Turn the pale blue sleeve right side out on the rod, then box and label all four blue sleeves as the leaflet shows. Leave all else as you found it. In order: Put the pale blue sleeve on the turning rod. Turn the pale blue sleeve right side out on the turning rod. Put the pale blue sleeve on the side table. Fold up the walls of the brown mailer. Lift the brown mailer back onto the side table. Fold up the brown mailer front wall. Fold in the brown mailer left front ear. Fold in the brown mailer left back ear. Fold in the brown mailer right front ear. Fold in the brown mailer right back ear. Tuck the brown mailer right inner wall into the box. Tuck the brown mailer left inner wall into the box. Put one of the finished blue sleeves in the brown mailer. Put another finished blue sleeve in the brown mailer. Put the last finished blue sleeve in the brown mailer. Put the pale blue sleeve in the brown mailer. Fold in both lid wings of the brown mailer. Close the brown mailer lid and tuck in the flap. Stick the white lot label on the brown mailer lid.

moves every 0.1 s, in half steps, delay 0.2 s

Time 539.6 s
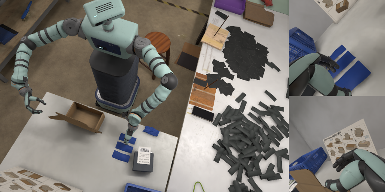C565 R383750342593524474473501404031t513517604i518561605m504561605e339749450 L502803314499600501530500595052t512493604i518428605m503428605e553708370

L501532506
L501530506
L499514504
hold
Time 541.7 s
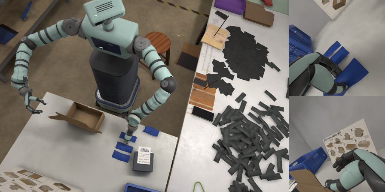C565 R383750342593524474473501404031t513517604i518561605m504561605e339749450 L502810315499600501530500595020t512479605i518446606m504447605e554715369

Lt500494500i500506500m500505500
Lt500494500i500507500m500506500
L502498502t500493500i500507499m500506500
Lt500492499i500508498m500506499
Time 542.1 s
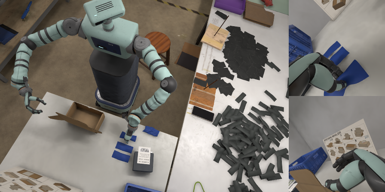C565 R383750342593524474473501404031t513517604i518561605m504561605e339749450 L502810315499600501530500595008t512474605i518453606m504452606e554715369

Lt500491499m500506499
Lt501494499i500503499m500502500
Lt501489497i499506498m500502499
Lt502484495i499509496m500505497
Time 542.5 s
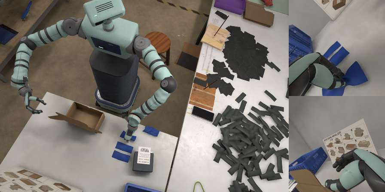C565 R383750342593524474473501404031t513517604i518561605m504561605e339749450 L502810315499600501530500595002t512472606i518457606m503458606e554715369

Lt502482494i498511496
hold
Lm501505498
hold
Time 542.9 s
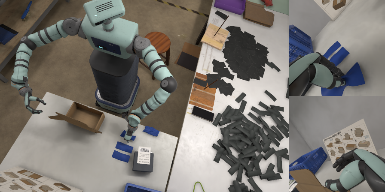C565 R383750342593524474473501404031t513517604i518561605m504561605e339749450 L502810315499600501530500595000t512469606i517457606m503458606e554715369

hold
hold
L500472500
L500446500
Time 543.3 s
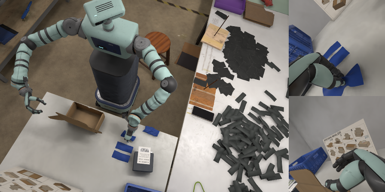C565 R383750342593524474473501404031t513517604i518561605m504561605e339749450 L502810315499600501530500595000t512470606i516458605m503458606e554715369

L498436502
L493434505e508468512
L477432513500502500500e506472509
L458434524e492468507
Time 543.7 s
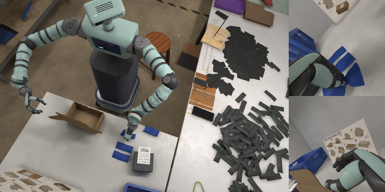C565 R383750342593524474473501404031t513517604i518561605m504561605e339749450 L501797315499600500530500595000t512469605i516458605m503458606e556707372

L440438532500502500500e474468497
L426442540500504498500e463468492
L424442541
L426448542500502500500
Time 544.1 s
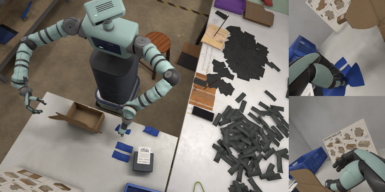C565 R383750342593524474473501404031t513517604i518561605m504561605e339749450 L489784321499600500532500595000t512469605i516458605m503458606e553700373

L420462540
L412478537500502500500
L405490535e414486480
L399496534e402492481
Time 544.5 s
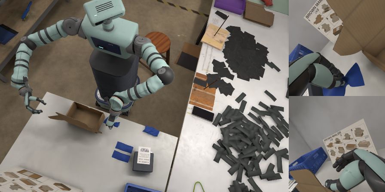C565 R383750342593524474473501404031t513517604i518561605m504561605e339749450 L471776330500600500533500594000t512469605i516458605m503458606e541695370

L398498529e401500485
L400496526e406502492
L404498527e409508497
L406500527e412512502
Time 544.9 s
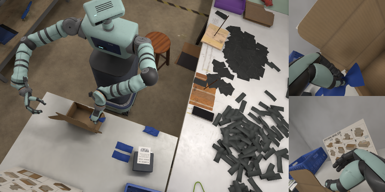C565 R383750342593524474473501404031t513517604i518561605m504561605e339749450 L448776336500600500534500594000t512469605i516458605m503458606e520693367

L406500529e409516507
L414498529e420514512
L449496520
hold
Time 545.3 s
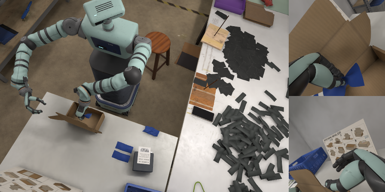C565 R383750342593524474473501404031t513517604i518561605m504561605e339749450 L427776342500600500533500594000t512469605i516458605m503458606e500695369

L504496501
hold
hold
hold
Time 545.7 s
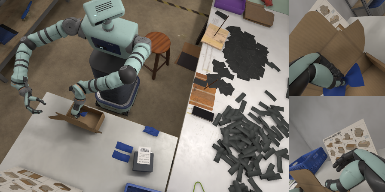C565 R383750342593524474473501404031t513517604i518561605m504561605e339748450 L425776342500600500534500594000t512469605i516458605m503458606e499696370

L504496501
hold
hold
L504498501
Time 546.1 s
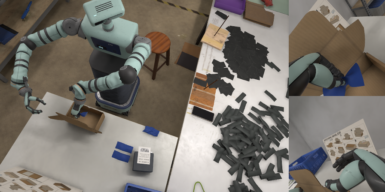C565 R382750342593524474473501404031t513517604i518561605m504561605e339749450 L425776342500600500534500594000t512469605i516458605m503458606e499696369

hold
hold
L502530502
L501564504
L501574506
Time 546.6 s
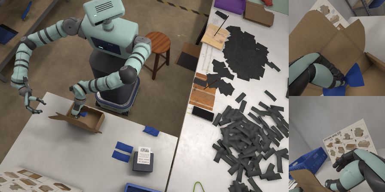C565 R383750342593524474473501404031t513517604i518561605m504561605e339749450 L426776342500600500534500594000t512469605i516458605m503458606e499696369

L500572508
L501570506
L502566502e482550496
L502554502
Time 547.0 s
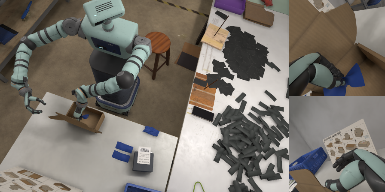C565 R383750342593524474473501404031t513517604i518561605m504561605e339748450 L425794343500600500534500594000t512469605i516458605m503458606e494709367

L502540500
L502532500
L502526502t502484495
L501514504t502489496i501505498m501501498
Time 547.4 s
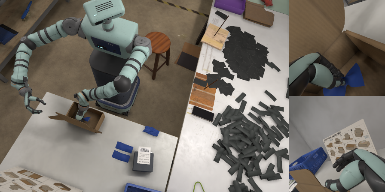C565 R383750342593524474473501404031t513517604i518561605m504561605e339748450 L425806343500600500534500594000t512469605i516458605m503458606e492716366

Lt501498498i502495500m500495499
Lt501504499i501491500m500490499
Lt500505500i500490500m500491500
Lt500506500i500492499
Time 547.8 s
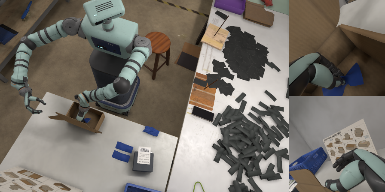C565 R383750342593524474473501404031t513517604i518561605m504561605e339748450 L425809344500600500534500594001t512468604i518455606m503455605e491718366

Lt500502500i500497500
L504496501i499500500
Lt500503500i500498500m500497500
Lt500506500i500495500m500494500
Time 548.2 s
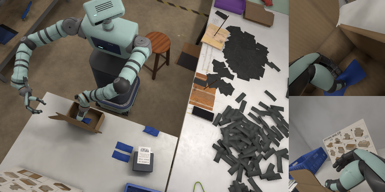C565 R383750342593524474473501404031t513517604i518561605m504561605e339748450 L425809343500600500534500594014t512474604i518447605m503448605e492718366

Lt500506500
hold
hold
Li500499500m500499500
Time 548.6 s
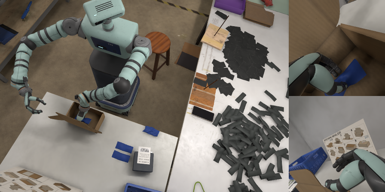C565 R383750342593524474473501404031t513517604i518561605m504561605e339748450 L425809343500600500534500594025t512480604i518442605m503442605e492718366

Lt500502500i500498500m500498500
Lt500507500i500493500m500493500
hold
hold
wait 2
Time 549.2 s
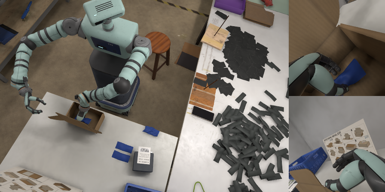C565 R383750342593524474473501404031t513517604i518561605m504561605e339748450 L425809343500600500534500594037t512485604i518436605m503436605e492718366

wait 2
L504472501
L506442501
L516422499e522442501
L531414496e539434500
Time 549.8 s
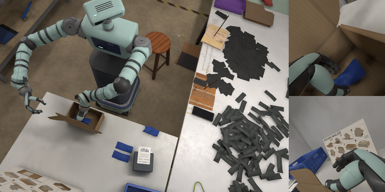C565 R383750342593524474473501404031t513517604i518561605m504561605e339748450 L425805343499600500534500594039t512487604i518435605m503435605e493714366

L553426491e556442498
L571446482e566456496
L587470477
L596486473
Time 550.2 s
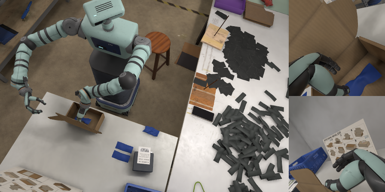C565 R383750342593524474473501404031t513517604i518561605m504561605e339749450 L433789342499600500534501594039t512487604i518435605m503435605e505701366

L602494473
L604498471
L603500469e586498508
L599502466t500501500i500499500m500499500
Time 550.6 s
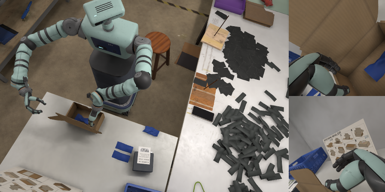C565 R383750342593524474473501404031t513517604i518561605m504561605e339749450 L454786335499600500534501594039t512487604i518435605m503435605e526699365

L590508460
L583516454t500502500i500498500m500498500
L574526442500498500500t500502500i500498500m500498500
L564532430500496500500t501503500i500498500m500498500e511524496
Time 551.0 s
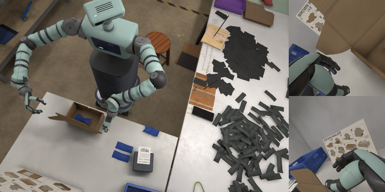C565 R383750342593524474473501404031t513517604i518561605m504561605e339749450 L475788327499600500534500594041t512487604i518434605m503434605e542701368

L560536427t501503500i500497500m500497500
L558536428500498500500m500498500
L560538429498496500500t500504500i500496500m500497500e502544490
L559538435t500503500e508554491
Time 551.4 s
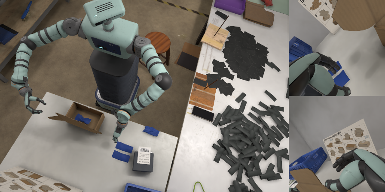C565 R383750342593524474473501404031t513517604i518561605m504561605e339749450 L489796311499600501532499595047t513490604i518431605m503431605e545706367

L537522461m500498500e503536495
L513506488e498514498
Le497506497
hold
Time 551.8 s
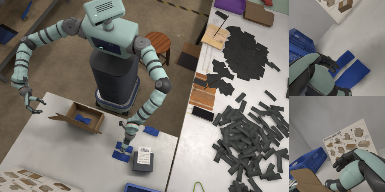C565 R383750342593525474473501404031t513517604i518561605m504561605e339748450 L499803300499600500531500595052t513493604i518428605m503428605e546713366

L499498504
L500510502
L497524503
L497530503
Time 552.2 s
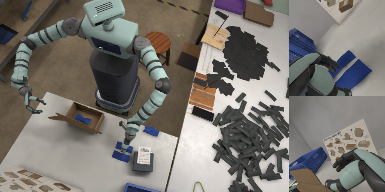C565 R383750342593524474473501404031t513517604i518561605m504561605e339749450 L499803300500600500531500595053t513493604i518428605m503428605e546713366

L498526502
L498516502
hold
hold
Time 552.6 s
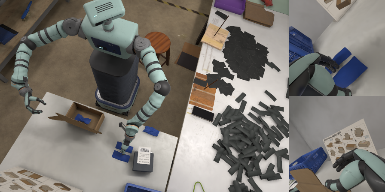C565 R383750342593524474473501404031t513517604i518561605m504561605e339749450 L498809300500600500531500595053t513493604i518428605m503428605e545719365

hold
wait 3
L501496504
hold
hold
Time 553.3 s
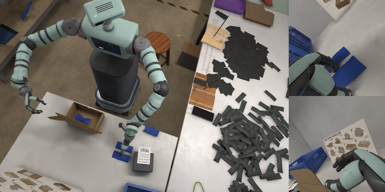C565 R383750342593524474473501404031t513517604i518561605m504561605e339749450 L498810300500600500531500595053t513493604i518428605m503428605e545719365

hold
Lt500495500i500505500m500505500
hold
Lt500495500i500505500m500505500
Lt500496500i500505500m500505500
Lt500496500i500505500m500505500
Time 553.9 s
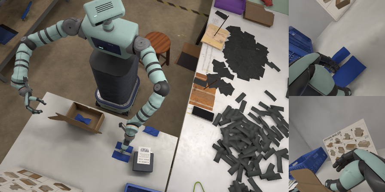C565 R383750342593524474473501404031t513517604i518561605m504561605e339749450 L498810300500600500531500595045t513490604i518432605m503432605e545719365

Lt500496500i500505500m500505500
Lt500496500i500505500m500505500
Lt500496500i500505500m500505500
Lt500496500i500505500m500505500
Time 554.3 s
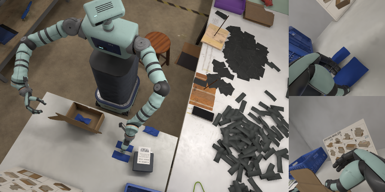C565 R383750342593524474473501404031t513517604i518561605m504561605e339749450 L498810300500600500531500595034t513485604i518438605m503438605e545719365

L500498502t500496500i500505500m500505500
Lt500496500i500506500m500505500
Lt500495500i500506500m500505500
L501498504t500495500i500506500m500505500
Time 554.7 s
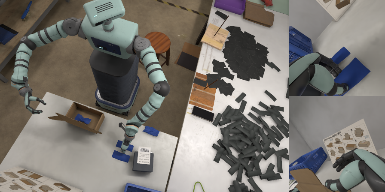C565 R383750342593524474473501404031t513517604i518561605m504561605e339749450 L498810300500600500531500595024t513481605i518444606m503444605e545719365

L501500504t499495500i500506500m500506500
L502500502t500495500i500507500m500506500
Lt500494500i500507500m500506500
Lt500493499i500507499m500506499
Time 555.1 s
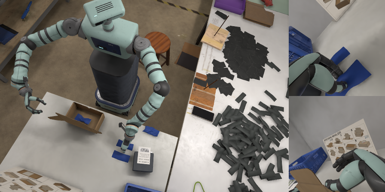C565 R383750342593524474473501404031t513517604i518561605m504561605e339749450 L498810300500600500531500595015t513477605i518450606m503450606e545719365

Lt500493499i500508498m500506499
Lt500493500i500507498m500506500
L502498502m500505500
Lt501495499m500501500
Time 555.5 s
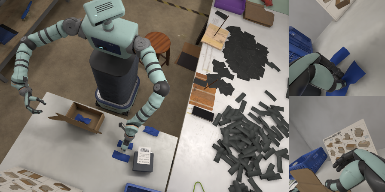C565 R383750342593524474473501404031t513517604i518561605m504561605e339749450 L498810300500600500531500595002t512472605i518457606m503458605e545719365

Lt501489497i499508497m500504498
Lt502484495i498510496m501506497
L502498502t502484495i498510496
hold
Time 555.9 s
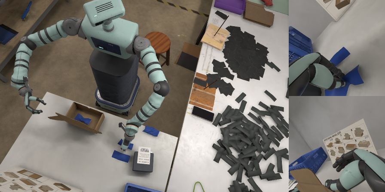C565 R383750342593524474473501404031t513517604i518561605m504561605e339749450 L498810300500600500531500595000t512472606i519459605m503459606e545719365

hold
L501470504
L500442508
L494434517
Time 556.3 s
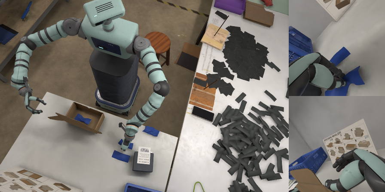C565 R383750342593524474473501404031t513517604i518561605m504561605e339749450 L498807300499600500531500595000t513471606i520460605m504460606e546717365

L486438528
L472444547502500500500
L459448567502502500500e504462511
L455452578502504500500e502464511
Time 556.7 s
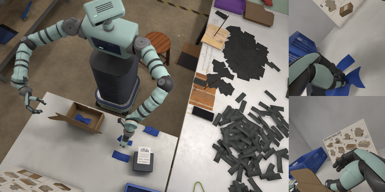C565 R383750342593524474473501404031t513517604i518561605m504561605e339749450 L494794306499600500531500595000t513471606i520460605m504461605e549708368

Re503500495 L452454580e498468510
L445460574502502500500e482476500
L435470566e467480493
L421480555e442484484
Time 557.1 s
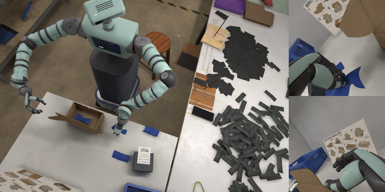C565 R383750342593524474473501404031t513517604i518561605m504561605e339748450 L485786321499600500532500595000t513471606i520460605m504461605e550702371

L412492549e425492478
L407496544
L405500543
L405500541
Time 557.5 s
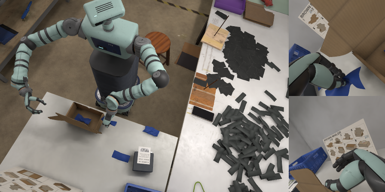C565 R383750342593524474473501404031t513517604i518561605m504561605e339749450 L467783332499600501533500595000t513471606i520460605m504461605e539699368

L404498537
L402498538e402504500
L406500537e407502507
L442498524500502502500e441504506
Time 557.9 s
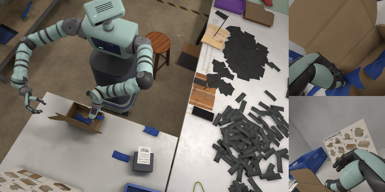C565 R383750342593524474473501404031t513517604i518561605m504561605e339748450 L443783342500600501533499595000t513471606i520460605m504461605e514699365

L481496510e481504502
Le498508498
hold
hold
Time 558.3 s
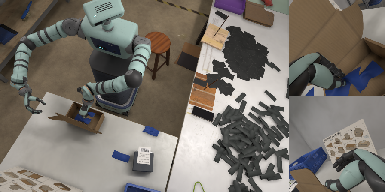C565 R383750342593524474473501404031t513517604i518561605m504561605e339748450 L435783345499600501533499594000t513471606i520460605m504461605e507699366

hold
hold
L504496501
L504496499
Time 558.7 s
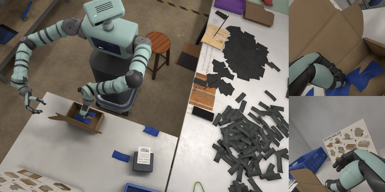C565 R382750342593524474473501404031t513517604i518561605m504561605e339748450 L435783345499600501533499594000t513471606i520460605m504461605e507699366

hold
L504498501
hold
hold
L500528502
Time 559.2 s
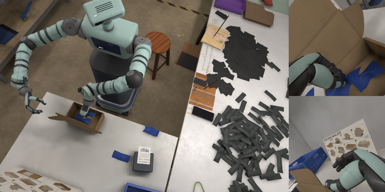C565 R383750342593524474473501404031t513517604i518561605m504561605e339748450 L435783344499600501533499594000t513471606i520460605m504461605e507699366

L498560502
L500570500
L504564501
L507548504
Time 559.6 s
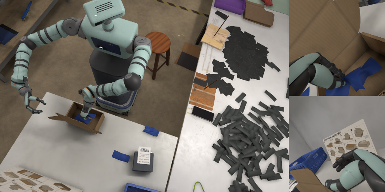C565 R383750342593524474473501404031t513517604i518561605m504561605e339748450 L435794344499600501533499594000t513471606i520460605m504461605e504707364

L505536503
L506530501
L504526501
L504516501t501488496i498504498m500500499e492512500
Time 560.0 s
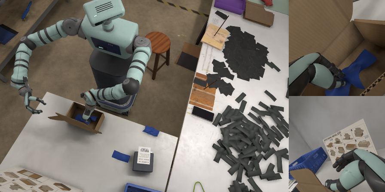C565 R383750342593524474473501404031t513517604i518561605m504561605e339748450 L436804344499600501533499594000t513471606i520460605m504461605e503715363

Lt500496498i499495501m499493500
Lt500502499i499489501m499488501
Lt501503499i499486501m500488500
Li499485500m500493500
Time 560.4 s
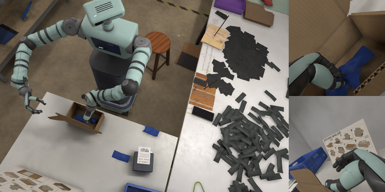C565 R383750342593524474473501404031t513517604i518561605m504561605e339748450 L436806344499600501533499594003t512471605i519456606m503454605e503716363

Li499495499
Li500501499
Lt500503501i500501500m500497500
Lt500507500i500495500m500494500
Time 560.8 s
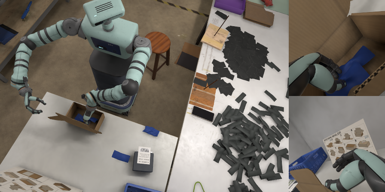C565 R383750342593524474473501404031t513517604i518561605m504561605e339748450 L436806344499600501533499594015t513474604i518445605m503448605e503716363

Lt500506500
hold
hold
Lm500499500
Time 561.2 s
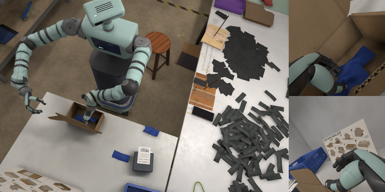C565 R383750342593524474473501404031t513517604i518561605m504561605e339748450 L436806344499600501533499594026t513480604i518441605m503442605e503716363

Lt500502500i500498500m500498500
Lt500507500i500493500m500493500
Li500494500
hold
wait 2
